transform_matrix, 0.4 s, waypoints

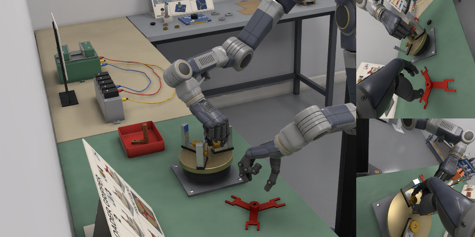R 458 109 958, 0 1 -100, -65 76 1, 7, tips 7 31 124, 22 62 126, 7 44 69, -10 41 62, -22 41 56. L 406 317 937, 26 9 -96, -58 81 -8, 46, tips 15 -16 124, 23 -77 125, 6 -77 125, -10 -41 66, -22 -39 59. Base. Camera 785 1346 1673, -15 -88 -44, -97 21 -8
right matrix: -0.759 -0.652 -0.005 0.458 -0.652 0.759 0.006 0.109 0.000 0.008 -1.000 0.958; gripper: 0.007; thumb: 0.007 0.031 0.124; index: 0.022 0.062 0.126; middle: 0.007 0.044 0.069; ring: -0.010 0.041 0.062; little: -0.022 0.041 0.056
left matrix: -0.777 -0.575 0.257 0.406 -0.574 0.814 0.086 0.317 -0.258 -0.081 -0.963 0.937; gripper: 0.046; thumb: 0.015 -0.016 0.124; index: 0.023 -0.077 0.125; middle: 0.006 -0.077 0.125; ring: -0.010 -0.041 0.066; little: -0.022 -0.039 0.059
base: 0.000 0.000 0.000

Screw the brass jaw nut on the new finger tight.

right matrix: -0.760 -0.650 -0.004 0.458 -0.650 0.760 0.000 0.109 0.003 0.003 -1.000 0.958; gripper: 0.000; thumb: 0.015 0.029 0.125; index: 0.015 0.064 0.126; middle: 0.007 0.044 0.068; little: -0.021 0.041 0.055
left matrix: -0.777 -0.575 0.257 0.406 -0.574 0.814 0.086 0.317 -0.259 -0.081 -0.962 0.937; index: 0.023 -0.076 0.125
